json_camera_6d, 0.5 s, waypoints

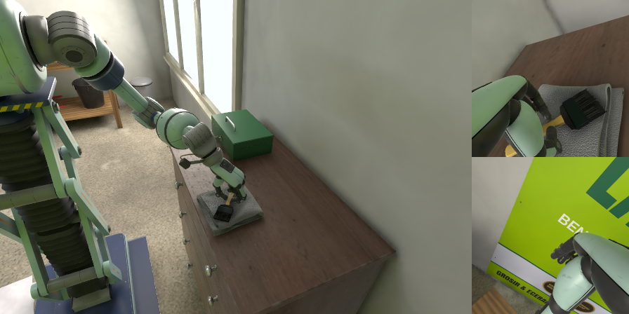R -378 -89 295, -2 82 57, 39 53 -75, 96, tips 15 -12 123, 21 106 124, 4 106 125, -13 107 122. L -17 132 821, -2 81 58, -94 -21 27, 4, tips 18 -32 107, 18 -59 108, 6 -45 63, -10 -42 56. Camera 609, 2 -82 -57
{"right": {"position": [-0.378, -0.089, 0.295], "rotation": [0.921, -0.207, 0.329, 0.389, 0.533, -0.752], "gripper": 0.096, "thumb": [0.015, -0.012, 0.123], "index": [0.021, 0.106, 0.124], "middle": [0.004, 0.106, 0.125], "ring": [-0.013, 0.107, 0.122]}, "left": {"position": [-0.017, 0.132, 0.821], "rotation": [-0.341, 0.541, -0.769, -0.940, -0.212, 0.268], "gripper": 0.004, "thumb": [0.018, -0.032, 0.107], "index": [0.018, -0.059, 0.108], "middle": [0.006, -0.045, 0.063], "ring": [-0.010, -0.042, 0.056]}}

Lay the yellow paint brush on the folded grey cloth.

{"right": {"position": [-0.378, -0.089, 0.295], "rotation": [0.921, -0.208, 0.329, 0.389, 0.532, -0.752], "gripper": 0.096, "thumb": [0.015, -0.012, 0.123], "index": [0.021, 0.106, 0.124], "middle": [0.004, 0.106, 0.125], "ring": [-0.013, 0.107, 0.122]}, "left": {"position": [-0.017, 0.140, 0.826], "rotation": [-0.341, 0.540, -0.770, -0.940, -0.209, 0.270], "gripper": 0.000, "thumb": [0.018, -0.038, 0.103], "index": [0.020, -0.051, 0.104], "middle": [0.006, -0.045, 0.063], "ring": [-0.010, -0.042, 0.056]}}
